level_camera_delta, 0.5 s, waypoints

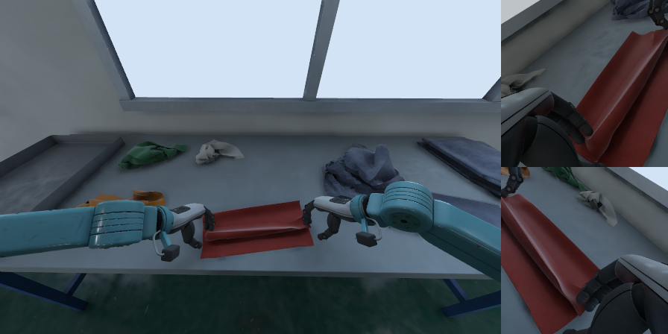R 180 434 250, -19 98 -10, -48 0 88, 35, tips 15 22 124, 21 72 125, 4 72 126. L -126 435 229, 20 98 -7, -35 0 -94, 36, tips 15 -21 124, 21 -73 125, 4 -73 125. Base. Head 0 40. Camera 466, 0 64 77, 100 0 0

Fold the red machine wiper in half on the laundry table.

R537429505504493494501t500500500i500500500m500500500 L461429497502507508500t500500500i500500500m500500500 B500500500
